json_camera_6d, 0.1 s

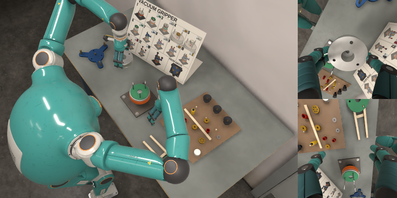R 66 67 1246, 0 51 86, -87 43 -25, 112, tips 0 -65 146, 12 64 147, -12 64 147. L -122 -197 1385, 1 51 86, 31 -82 48, 84, tips 0 52 145, 12 -49 147, -12 -49 147. Base. Camera 1284, 0 -51 -86
{"right": {"position": [0.066, 0.067, 1.246], "rotation": [0.500, 0.747, -0.439, -0.866, 0.432, -0.251], "gripper": 0.112, "thumb": [0.000, -0.065, 0.146], "index": [0.012, 0.064, 0.147], "middle": [-0.012, 0.064, 0.147]}, "left": {"position": [-0.122, -0.197, 1.385], "rotation": [-0.951, -0.264, 0.163, 0.310, -0.820, 0.480], "gripper": 0.084, "thumb": [0.000, 0.052, 0.145], "index": [0.012, -0.049, 0.147], "middle": [-0.012, -0.049, 0.147]}, "base": [0.000, 0.000, 0.000]}

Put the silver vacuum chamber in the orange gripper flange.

{"right": {"position": [0.066, 0.069, 1.247], "rotation": [0.500, 0.747, -0.439, -0.866, 0.431, -0.254], "gripper": 0.112, "thumb": [0.000, -0.065, 0.146], "index": [0.012, 0.064, 0.147], "middle": [-0.012, 0.064, 0.147]}, "left": {"position": [-0.100, -0.170, 1.368], "rotation": [-0.956, -0.249, 0.154, 0.293, -0.825, 0.483], "gripper": 0.069, "thumb": [0.000, 0.028, 0.144], "index": [0.012, -0.030, 0.146], "middle": [-0.012, -0.031, 0.146]}, "base": [0.000, 0.000, 0.000]}
